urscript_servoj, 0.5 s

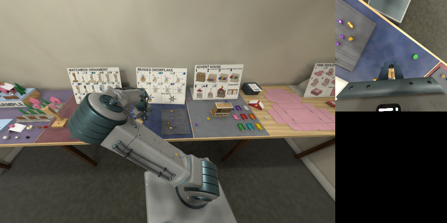R joints -69 46 -62 112 51 55 133, 489 190 100, 1 0 -100, -48 88 0, 14. Torso joints 505. Base. Camera 0 135 712, 65 -14 -75, -21 -98 0
servoj([-1.2035, 0.8021, -1.0778, 1.9487, 0.8890, 0.9573, 2.3233])
rq_move(222)
set_torso([0.505])
set_base([0.000, 0.000, 0.0000])

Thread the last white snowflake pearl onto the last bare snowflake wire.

servoj([-1.2195, 0.8455, -1.0944, 1.8889, 0.9075, 1.0042, 2.5011])
rq_move(229)
set_base([0.000, 0.000, -0.0002])
